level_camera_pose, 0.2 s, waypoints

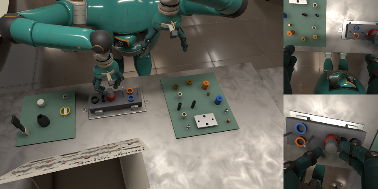R -122 694 515, 0 100 0, -92 0 -39, 31, tips 0 -24 145, 12 24 147, -12 23 147. L 79 532 567, 0 100 0, -99 0 -16, 126, tips 0 75 145, 12 -74 147, -12 -74 147. Base. Camera 821, 1 82 57, 100 -1 0
R469674379500600500408500461031t500500500i500500500m500500500 L520633392500600500401500484126t500500500i500500500m500500500 B500500500

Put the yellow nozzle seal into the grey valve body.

R469671379500600500408500461031t500501500
